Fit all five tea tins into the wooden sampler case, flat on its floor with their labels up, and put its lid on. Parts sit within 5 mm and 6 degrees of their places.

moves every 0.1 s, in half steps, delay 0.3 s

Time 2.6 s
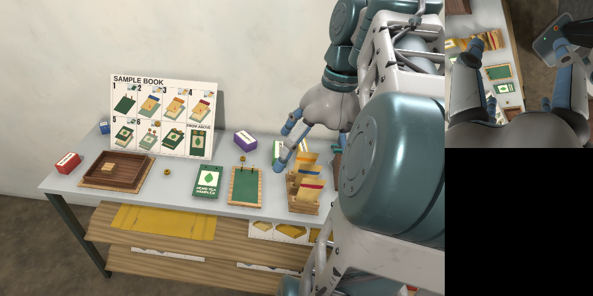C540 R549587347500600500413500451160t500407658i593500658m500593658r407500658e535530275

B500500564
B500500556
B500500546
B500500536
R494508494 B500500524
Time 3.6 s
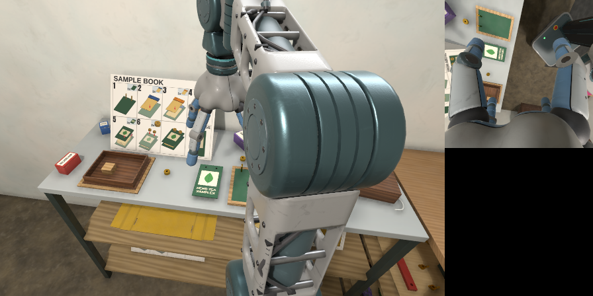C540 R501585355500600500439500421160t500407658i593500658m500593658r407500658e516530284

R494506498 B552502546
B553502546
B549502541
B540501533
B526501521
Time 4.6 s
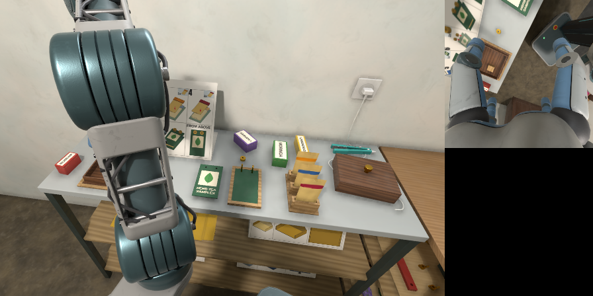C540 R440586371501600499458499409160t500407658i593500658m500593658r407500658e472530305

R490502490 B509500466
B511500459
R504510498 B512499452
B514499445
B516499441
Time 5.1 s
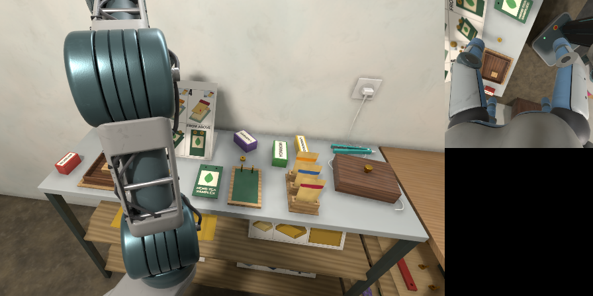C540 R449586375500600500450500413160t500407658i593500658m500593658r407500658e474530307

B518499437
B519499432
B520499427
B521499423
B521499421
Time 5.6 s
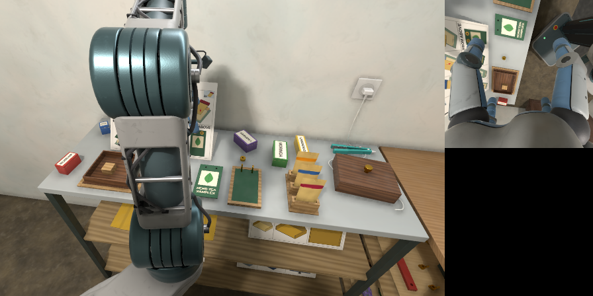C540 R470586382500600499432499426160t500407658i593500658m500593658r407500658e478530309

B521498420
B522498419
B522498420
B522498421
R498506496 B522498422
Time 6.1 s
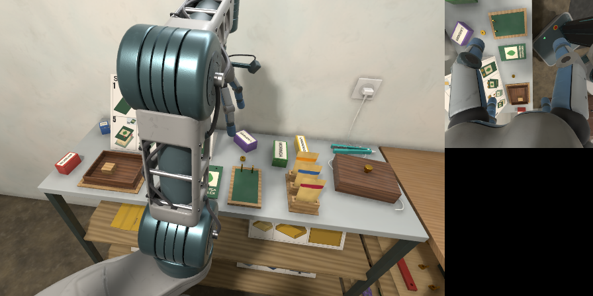C540 R498586383499600499414499450160t500407658i593500658m500593658r407500658e485530311

B521498425
B520498428
R514504504 B519499432
R520504505 B518499436
B516499440
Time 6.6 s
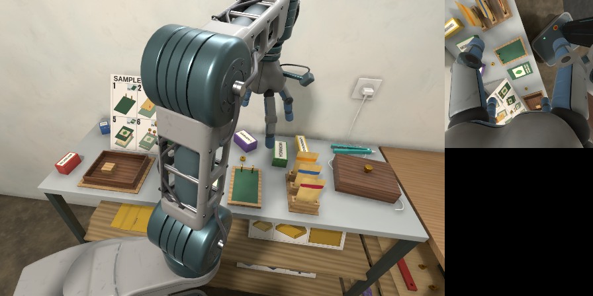C540 R525586375500600500402500479160t500407658i593500658m500593658r407500658e492530312

B514499446
B513499453
B512499459
B509499466
B507499473
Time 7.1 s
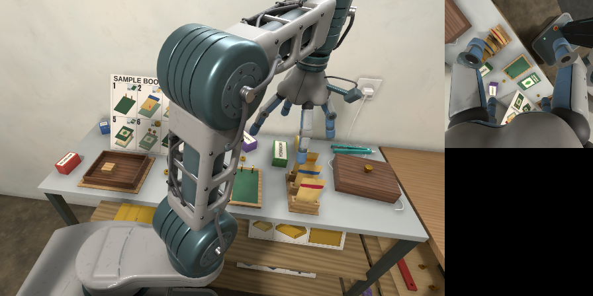C540 R546586364500600500400500503160t500407658i593500658m500593658r407500658e499530311

B505499481
R500500502 B503499489
R498498502 B501499496
hold
hold
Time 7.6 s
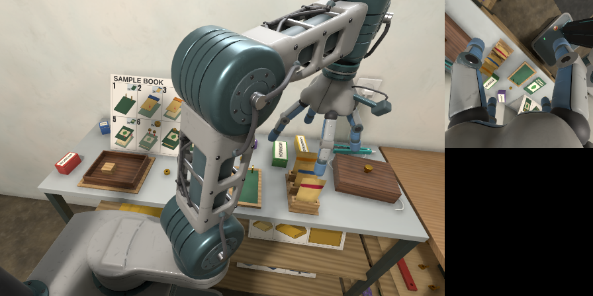C540 R555587356500600500401500515160t500407658i593500658m500593658r407500658e502530310

R500500500
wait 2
R498500502t500501500i499500500m500499500r501500500 B500500500
R484504510500502500500t500512500i488500500m500488500r512500500e500502482
R464508519e495502474
R437512526500504500500t500511499i489500499m500489499r511500499e483500478
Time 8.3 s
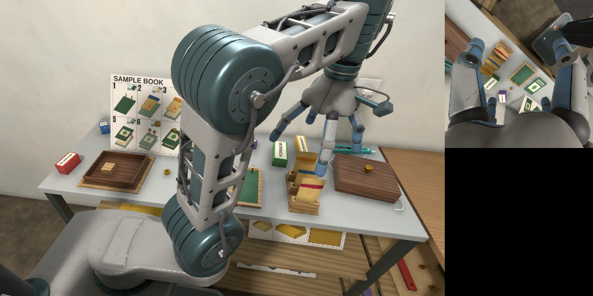C540 R556586356500600500401500516160t500407658i593500658m500593658r407500658e501530310

R421516540500506500500t500511499i490500499m500490499r510500499e474496485
R413518544500508500500t500512500i489500500m500489500r511500500e472496487
R409520540500508500500t500513500i488500500m500488500r512500500
R409520540500508500500t500513500i488500500m500488500r512500500
R409522546500506500500t500512500i488500500m500488500r512500500
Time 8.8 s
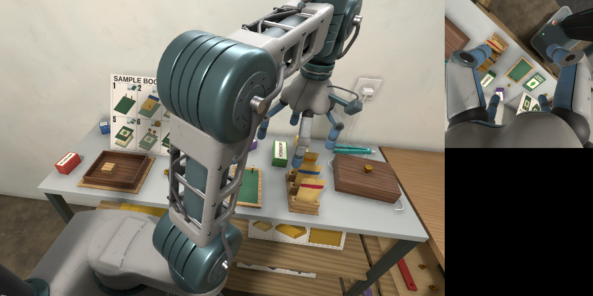C540 R544589362500600500402500519136t500423657i578500657m500578657r422500657e498530306

R411520546500506502500t500512500i488500500m500488500r512500500
R411518542500508502500t500512500i488500500m500488500r512500500
R411518542502508502500t500512500i488500500m500488500r512500500
R411518542502508502500t500512500i488500500m500488500r512500500
R411518544500508502500t500512500i488500500m500488500r512500500
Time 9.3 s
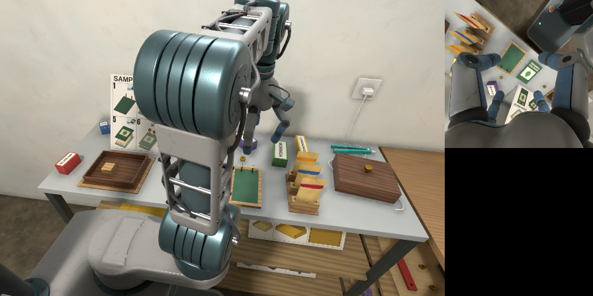C540 R519595373500600499404501526098t500443657i561500658m500561658r439500658e494530305

R409518546500508502500t500510500i488500500m500488500r512500500
R409520546500508502500t500505500i489500500m500489500r511500500
R409520540500508500500t500503500i495500500m500494500r506500500
R409520540500508500500m500498500r502500500
R411518544500508502500t500505499i494500498m500494498r506500498
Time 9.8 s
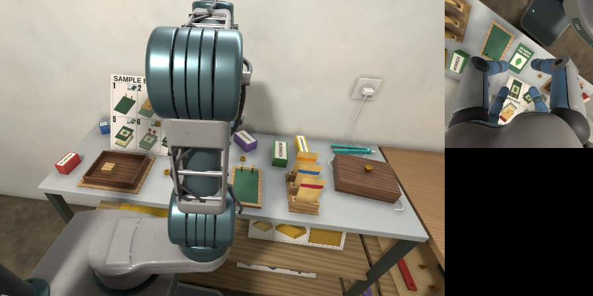C540 R494599384500600500406500534061t500462657i543500658m500543658r457500658e494530312

R411518546500508502500t500501500i498500500m500498500r502500500
R409518546502508502500t500499500
R409520542502510502500
R411520542502510502500
R411520542500510500500
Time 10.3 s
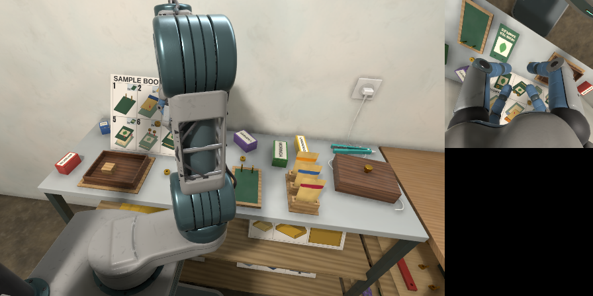C540 R470605395500600499409501541048t500467657i534500657m500534657r466500657e490530327

R411520540500510500500
R411520542502510502500
R411520544502510502500e450522563
R409520544502510500500e444526565
R409518544502510500500e442526561
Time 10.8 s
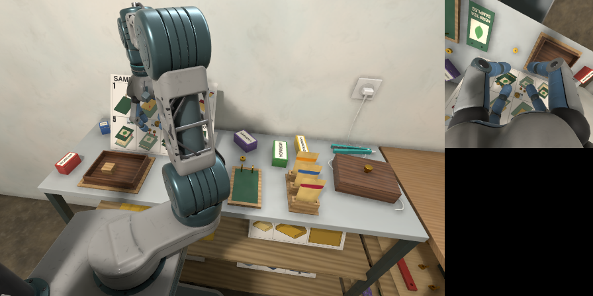C540 R445610406501600499413501550051t500465657i535500658m500535658r465500658e480531345

R411518544502510502500
R413520544500512502500
R413520544500512500500
R411520544502512500500
R411522544502512502500
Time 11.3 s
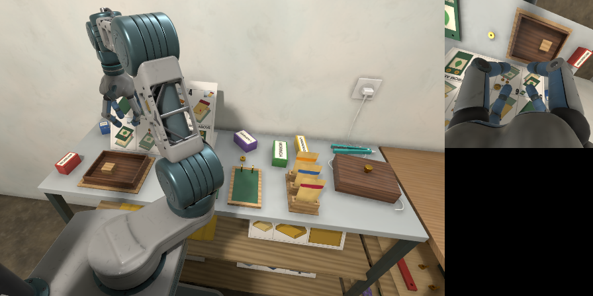C540 R421615417500600500419500558051t500465657i536500658m500535658r465500658e464538361

R413522544502512502500
R413522546502514500500
R413522546502514500500
R415526550502514502500
R419528554502516502500e425554550
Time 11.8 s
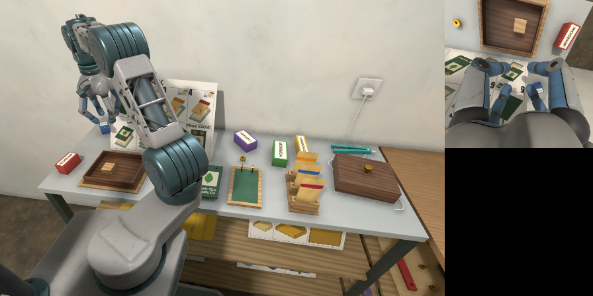C540 R397621429500600499426501567051t500465657i535500658m500535658r465500658e445546376

R428532562502518500500e425564550
R438538568502520500500e427564550
R460544577502522502500
R484550580502522502500
R508550574502522500500
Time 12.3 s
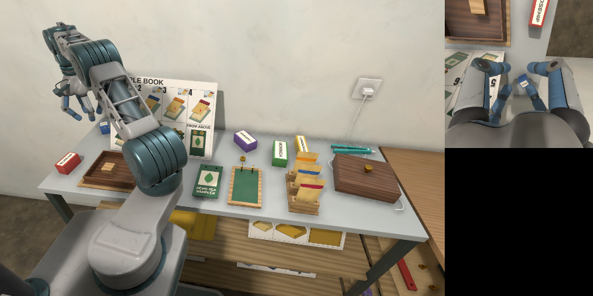C540 R375628442500600499437501577051t500465657i536500658m500535658r465500658e424560390

R524546563502520500500
R525538543502514500500
R521528525502508502500
R510516510
R504504502502502500500
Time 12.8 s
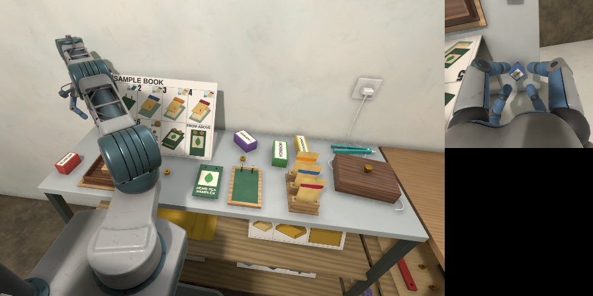C540 R371641461500600499453501588051t500465657i536500658m500535658r465500658e412576403

hold
hold
hold
hold
R500514502
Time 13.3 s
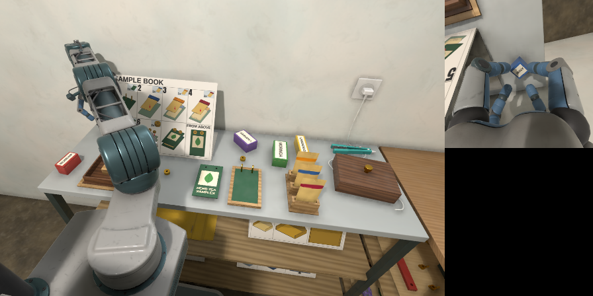C540 R373645464500600500457500590051t500465657i535500658m500535658r465500658e413578404

R500530504
R500542504
R498544502
R500536500
R500526500
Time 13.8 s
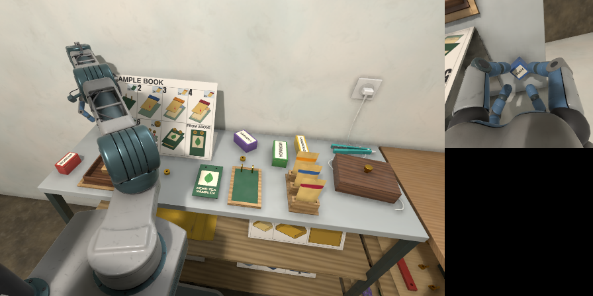C540 R373648464500600500457500590051t500465657i535500658m500535658r465500658e413579404

R500514500
hold
hold
hold
Rt500505500i494500500m500494500r506500500
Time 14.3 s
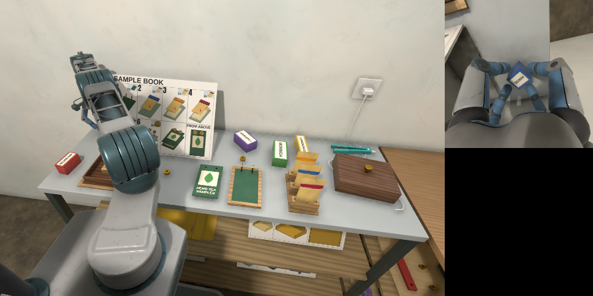C540 R373656465500600500457500590051t500465657i535500658m500535658r465500658e413583405

Rt500511500i488500500m500488500r512500500
Rt500511500i488500500m500488500r512500500
Rt500501500i497500499m500497499r503500499
Rt500504498i491500496m500491496r508500496
Rt500510495i484500492m500484492r516500492
Rt500513494i480500491m500481491r519500491
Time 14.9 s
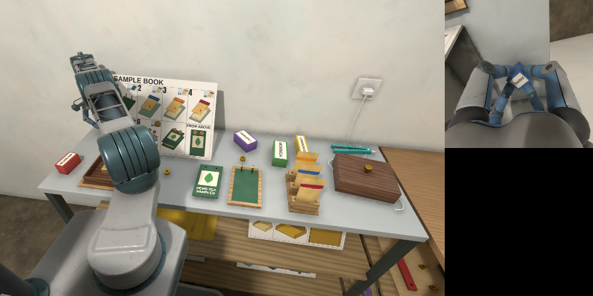C540 R373656465500600500457500590034t500474658i527500658m500527658r474500658e413583405

R500498500i481500491
R500494500t500511495
R498478500
R496462496
R491446476e506466484
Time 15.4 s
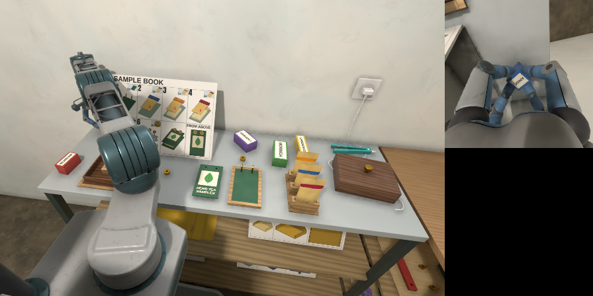C540 R373656465500600500457500590031t500475656i526500657m500525657r475500657e413583405

R483442450500502500500e515452470
R482458416500504500500e525440453
R487482392500508500500e534436439
R511494384498514500500
R539494389498522500500
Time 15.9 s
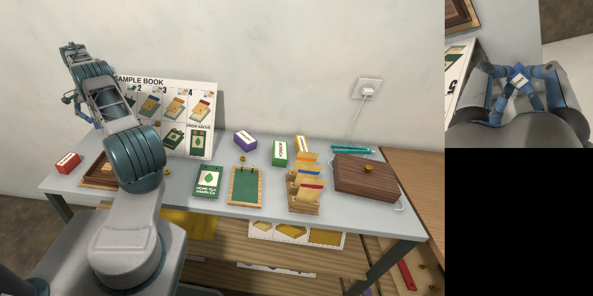C540 R370644457500600501458499591031t500475656i526500657m500525657r475500657e414576401

R565496400498528500500
R578498406498530500500
R586500412498532500500
R590500416496532500500
R590504418496532500500
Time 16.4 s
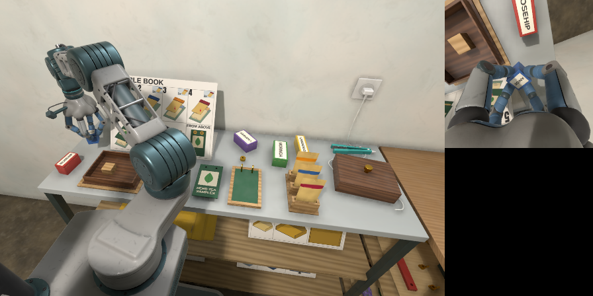C540 R379643429500600501475499597031t500475656i526500657m500525657r475500657e428558384

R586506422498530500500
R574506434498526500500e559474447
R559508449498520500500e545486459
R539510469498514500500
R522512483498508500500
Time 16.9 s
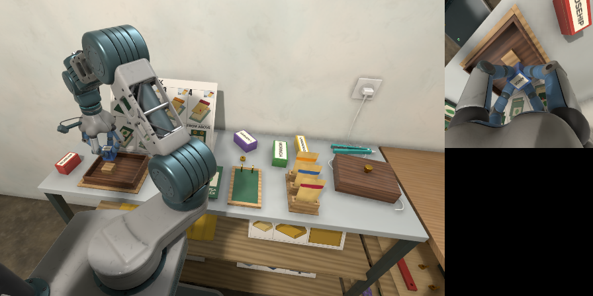C540 R402644407500600501504499600031t500475656i526500657m500525657r475500657e449545367

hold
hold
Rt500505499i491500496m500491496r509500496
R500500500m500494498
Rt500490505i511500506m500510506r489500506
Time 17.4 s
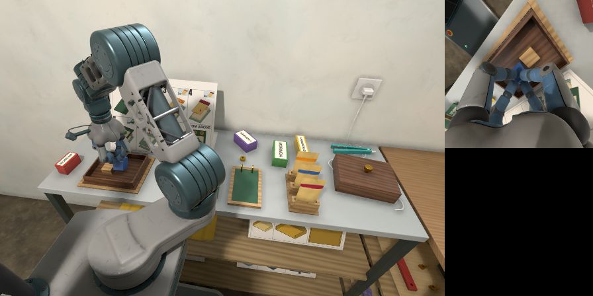C540 R410646401499600500513500599009t500484652i512500651m500512651r488500651e456542361

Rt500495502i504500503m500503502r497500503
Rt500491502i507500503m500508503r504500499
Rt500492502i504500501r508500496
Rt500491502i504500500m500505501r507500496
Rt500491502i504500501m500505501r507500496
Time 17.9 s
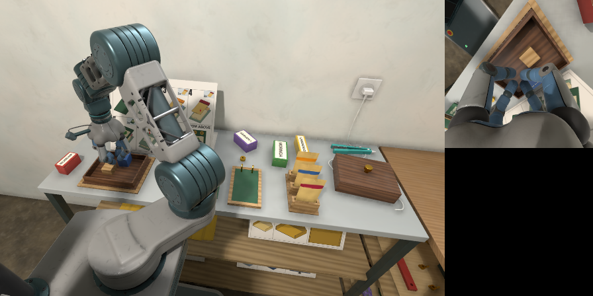C540 R410646401500600500513500599017t500479655i516500654m500516654r485500654e456542361

Rt500493501i505500501m500505501r507500496
Ri505500501m500505501r507500495
Rt500498500i505500501m500505501r507500495
Ri505500501m500505501r507500495
Ri505500501m500505501r507500495
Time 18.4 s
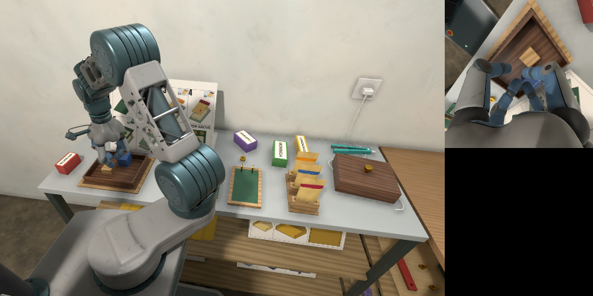C540 R410646401500600500513500599038t500466658i522500655m500524656r497500648e456542361

Ri505500501m500505501r506500495
Ri505500501m500505501r506500495
Ri505500500m500505500r506500494
Ri505500500r506500494
R500498502500498500500i505500500r506500494
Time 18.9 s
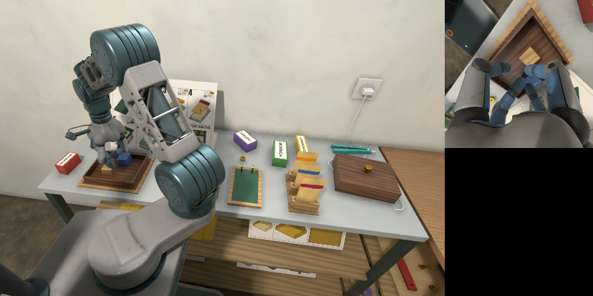C540 R410646401500600500513500599046t500465658i529500657m500531657r506500640e456542361

R502494510498492500500i506500501r505500494
R501490520494482500500i506500501r505500494
R501492532488464502500i506500501r505500494
R501496536484450504500i505500500r505500494
R503500532482440508500r505500494
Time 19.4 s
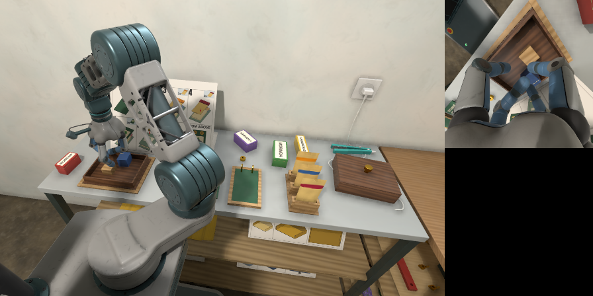C540 R410645403500600499508501600051t500465658i537500657m500535657r515500632e456542361

R503500524480436509500r505500493
R503500520480436511500r504500494
R502502518482438514500r502500495
R502502516482438516500r501500496
R502502516480438519500r501500497
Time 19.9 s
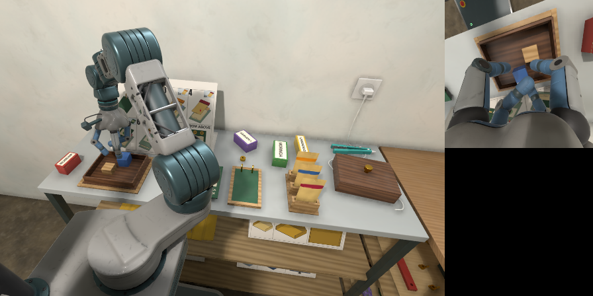C540 R411644410499598483458515590051t500465658i543500657m500535657r522500623e454547373

R500502516479440521500r501500497
R502504514481442524500r501500497
R502504510481444524500r500500497
R502504510483448524500r500500497
R502504510485456522500r500500497
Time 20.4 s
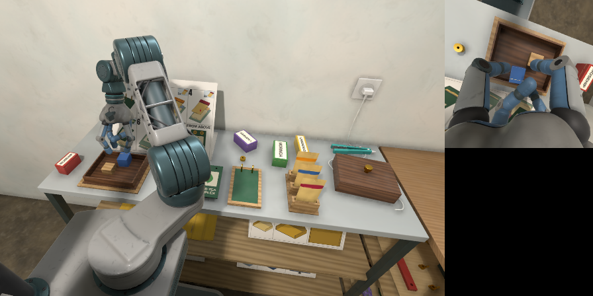C540 R411644414498593464414517548051t500465658i543500657m500535657r524500617e452554387

R502504506488466518500r500500497
R500506504492478512500r500500497
R498506502496488508500r500500497
R500504500498494504500r500500497
Rr500500497
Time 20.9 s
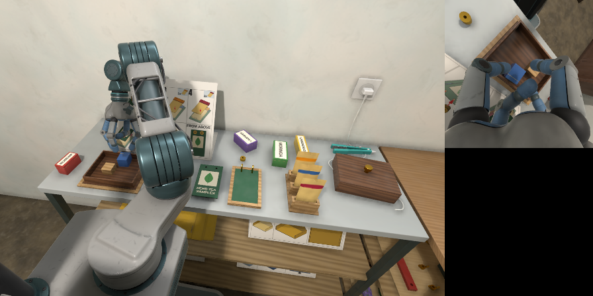C540 R411645416498587452400502508051t500465658i543500657m500535657r524500612e448561399

Rr500500497
Rr500500497
R502504500r500500496
R500516500r500500496
R500528500500502500500r500500496
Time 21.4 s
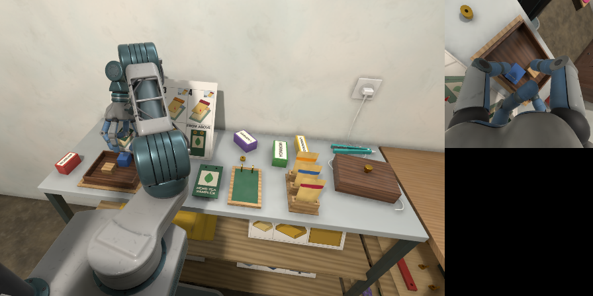C540 R411646416498587450400500504051t500465658i543500657m500535657r524500608e447562401

R500536500r500500496
R500538500500502500500r499500496e506534504
R500532500r499500496
R502522500
R502512500r500500498
